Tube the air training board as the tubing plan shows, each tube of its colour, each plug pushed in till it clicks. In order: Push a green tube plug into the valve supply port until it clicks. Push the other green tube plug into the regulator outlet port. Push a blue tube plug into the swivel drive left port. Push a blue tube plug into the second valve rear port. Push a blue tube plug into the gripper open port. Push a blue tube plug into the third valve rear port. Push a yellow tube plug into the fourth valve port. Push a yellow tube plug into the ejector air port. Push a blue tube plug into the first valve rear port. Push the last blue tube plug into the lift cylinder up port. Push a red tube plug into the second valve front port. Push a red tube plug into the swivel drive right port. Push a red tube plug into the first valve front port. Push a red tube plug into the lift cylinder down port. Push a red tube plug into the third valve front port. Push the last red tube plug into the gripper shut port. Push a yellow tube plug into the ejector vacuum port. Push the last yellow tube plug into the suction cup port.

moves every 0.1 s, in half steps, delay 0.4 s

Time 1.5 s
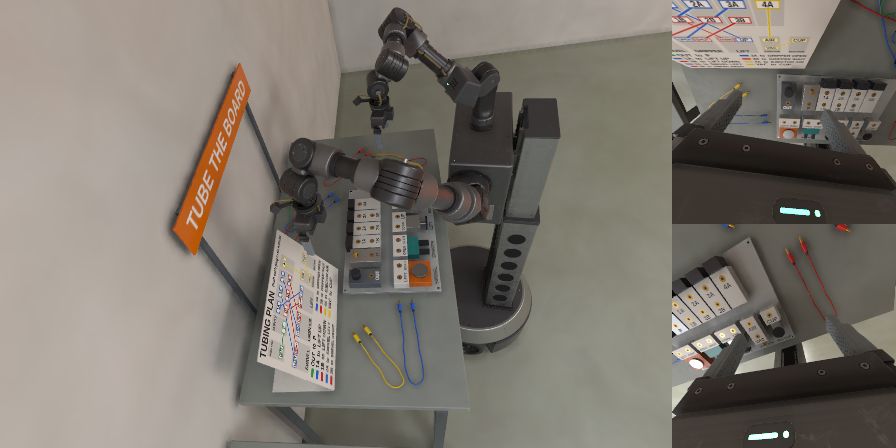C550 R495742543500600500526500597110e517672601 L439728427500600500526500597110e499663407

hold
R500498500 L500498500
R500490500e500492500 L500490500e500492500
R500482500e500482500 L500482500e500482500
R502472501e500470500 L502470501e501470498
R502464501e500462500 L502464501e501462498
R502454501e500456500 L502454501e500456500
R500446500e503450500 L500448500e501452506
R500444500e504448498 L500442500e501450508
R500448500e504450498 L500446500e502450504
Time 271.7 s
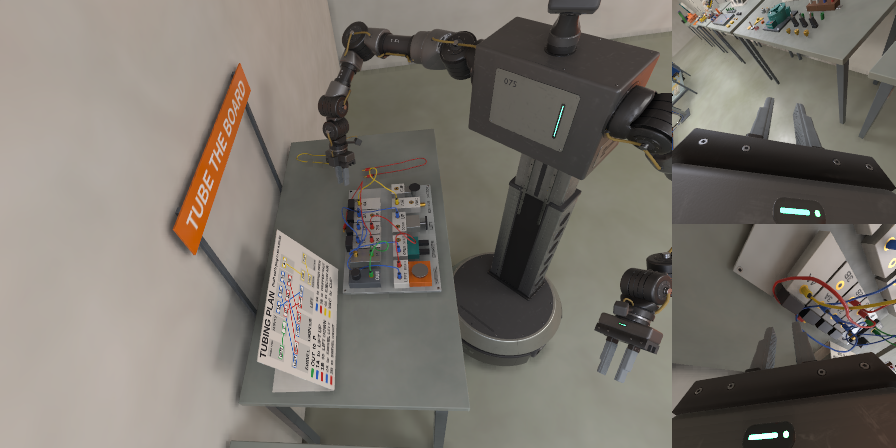C550 R455775524498594466569476431024e486671587 L602750323450545426453558566028e696737402

R500508500
hold
hold
R500518500500500500495
R500540500
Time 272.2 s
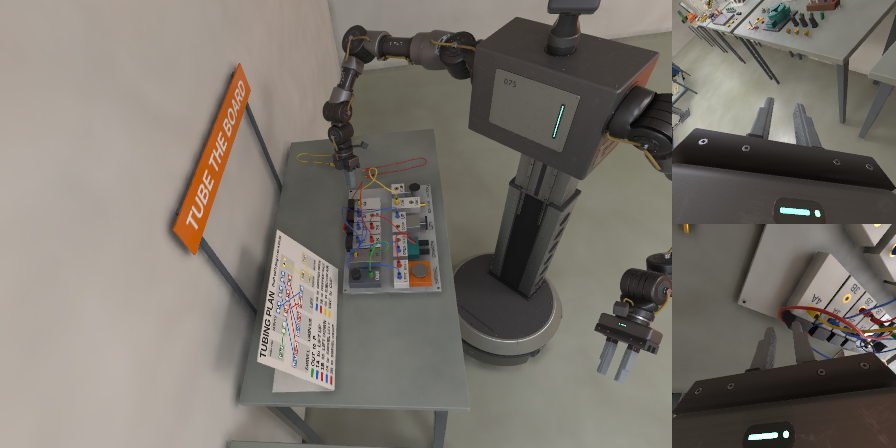C550 R458782526500594467563474427024e485674586 L602750323450545426453559566028e696737402

R501558496
R501558488
R501550486
R501538488
R502520494
hold
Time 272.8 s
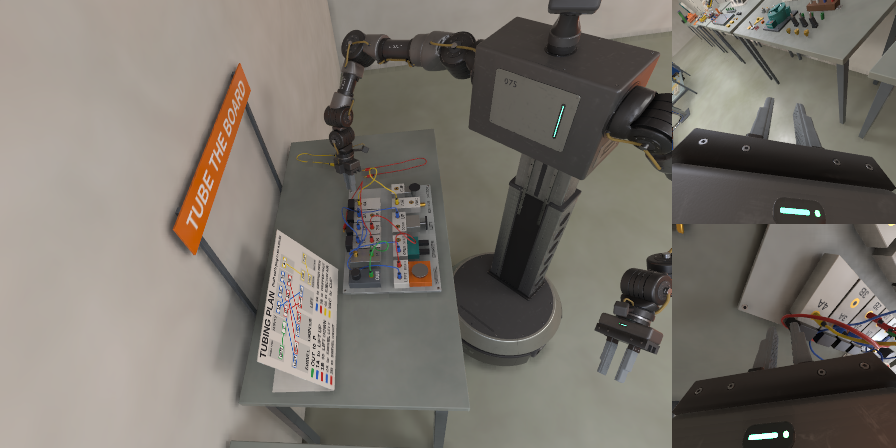C550 R458790525501594467563474427019e483679582 L602750323450545426453558566028e696737402

hold
hold
R500502500503498490500
R502502501503498480500
R502502501504496471500
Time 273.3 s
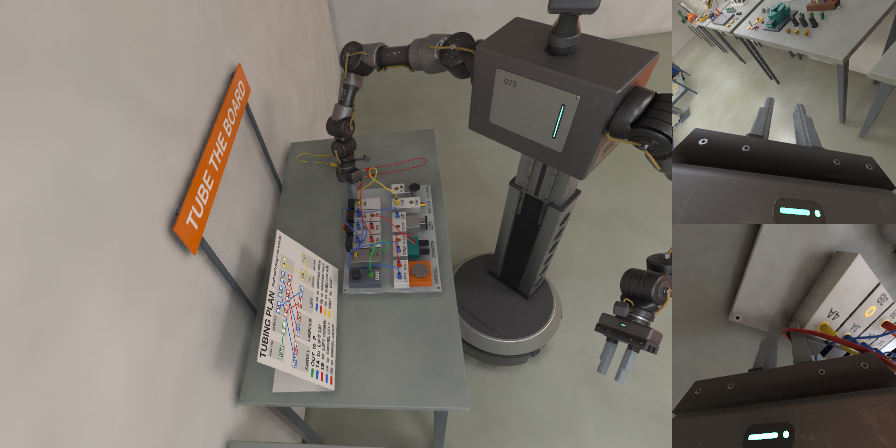C550 R458796523500594467563474427019e481683579 L602750323450545426453558566028e696737402

R503500502507496468500
R503500502508496466500
R503502502509496464500
R504502501509496464500e469522422
R504502498508496469500
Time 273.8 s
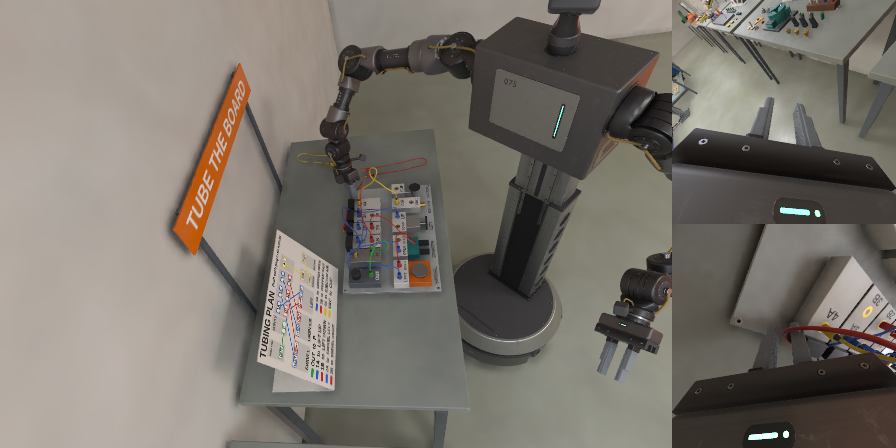C550 R459797524515594469560467428019e479684576 L602750323450545426453558566028e696737402

R504502501508496473500
R502502501504496481500
R502500501504498488500
hold
hold
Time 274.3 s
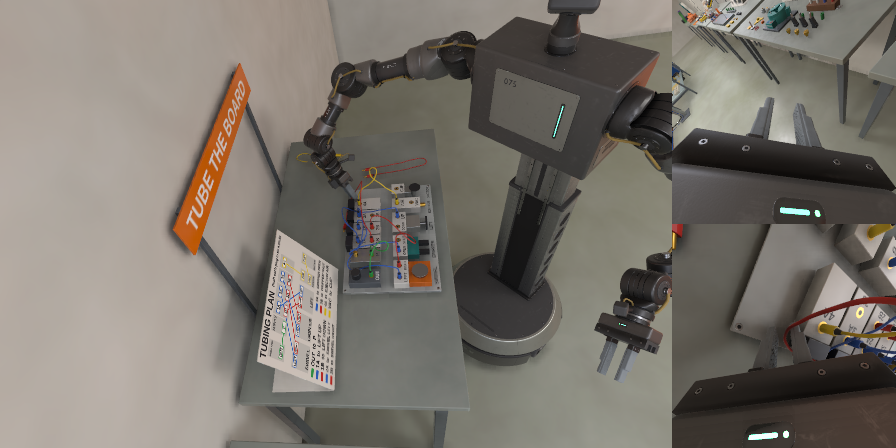C550 R460797524543587476551455427019e471691556 L602750323450545426453558566028e696737402

hold
hold
R500500500500500500482
hold
hold
hold
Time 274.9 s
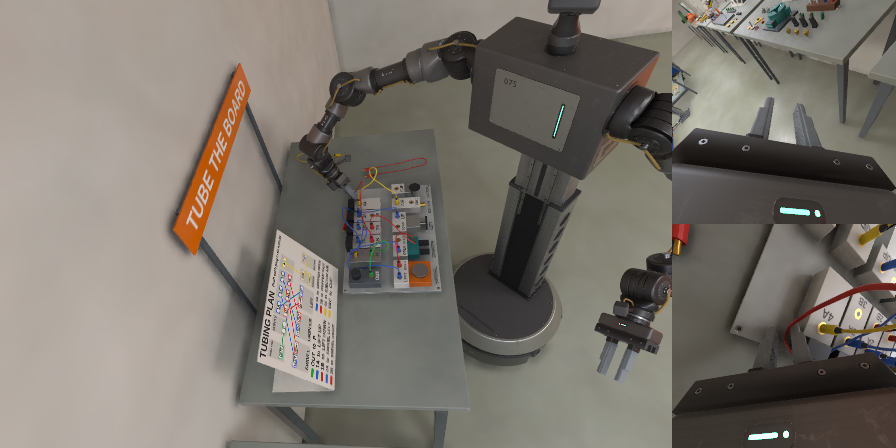C550 R460797524548585478549453426019e470692551 L602750323450545426453558566028e696737402

hold
hold
R481488506499500504500
R460476510500502507500
R439464504500506517500
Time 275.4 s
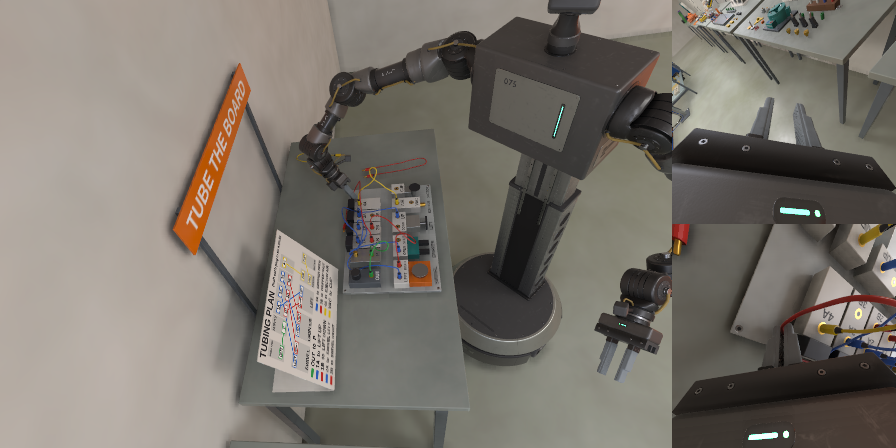C550 R460797524548585478549453426003e470692551 L602750323450545426453558566028e696737402

R432460491501508526500
R430454483500510530500
R433450479500510530500
R435448473500510530500
R438448466500510530500
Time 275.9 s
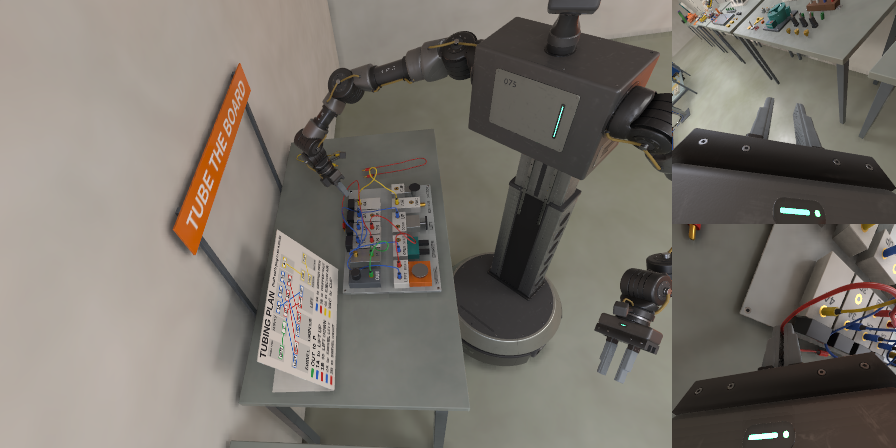C550 R449791525538589477551459425003e470687554 L602750323450545426453559566028e696737402

R442450457500512530500
R446454452499512532500
R451468438498512533500
R459486429499512534500
R469510424499512534500
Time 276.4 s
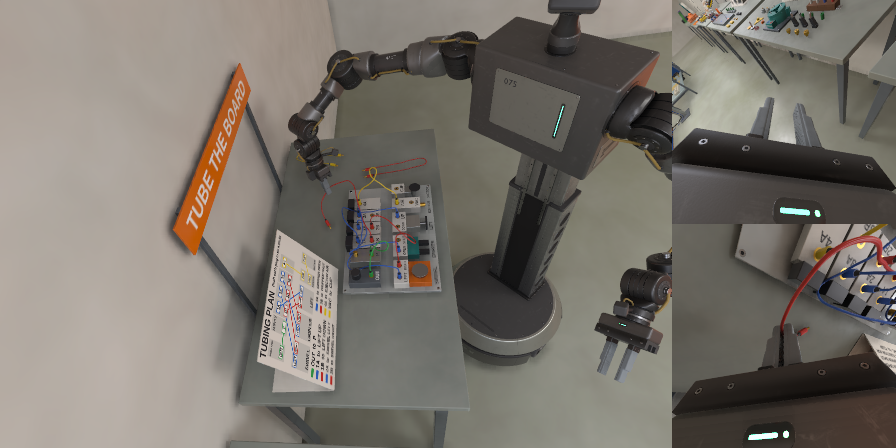C550 R434779518512596475553472420003e471679562 L602750323450545426453558566028e696737402

R483528430498512536500
R503548452498512536500
R522562477498512536500
R536570502498510533500
R541566516497508530500
